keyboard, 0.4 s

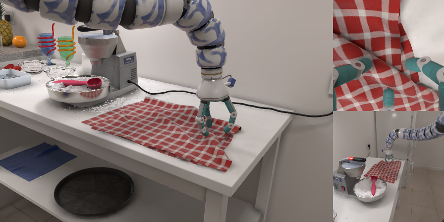R 150 367 824, 11 99 -4, 23 -6 -97, 54, tips 0 -35 146, 31 18 146, -30 18 146. Camera 406, 1 36 93, 100 -3 0

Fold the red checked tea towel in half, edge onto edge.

> a10 s12 e3 l2
